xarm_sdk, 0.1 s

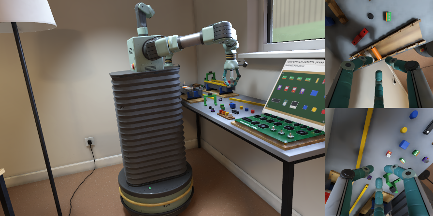R 500 -243 860, 1 0 -100, -100 0 -1, 30, tips 0 -23 147, 20 12 147, -20 12 147. L 324 496 848, 0 16 -99, -1 -99 -16, 35, tips 0 26 147, 22 -12 146, -22 -13 146. Base. Camera -276 -1470 1093, 24 94 -24, 96 -27 -10
right.set_servo_cartesian([499.8, -243.3, 859.8, -179.7, -0.1, -90.3])
right.set_gripper_position(178)
right.move_thumb(0.0, -22.6, 146.8)
right.move_index(19.7, 11.7, 146.6)
right.move_middle(-19.8, 11.9, 146.5)
left.set_servo_cartesian([323.7, 495.7, 848.3, -170.5, -0.2, -0.4])
left.set_gripper_position(208)
left.move_thumb(0.0, 25.8, 146.6)
left.move_index(21.8, -12.5, 146.4)
left.move_middle(-21.8, -12.6, 146.5)
base.move(0.0, 0.0, 0.0)

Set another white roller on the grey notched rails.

right.set_servo_cartesian([500.0, -243.4, 859.7, -179.7, 0.0, -90.3])
right.set_gripper_position(179)
right.move_index(19.4, 11.7, 146.2)
right.move_middle(-19.9, 11.9, 146.6)
left.set_servo_cartesian([320.3, 530.9, 797.6, -169.1, -0.5, -0.4])
left.move_thumb(0.0, 26.1, 147.4)
left.move_index(21.4, -12.9, 146.5)
left.move_middle(-22.1, -12.8, 146.6)
base.move(0.0, -0.1, 0.0)
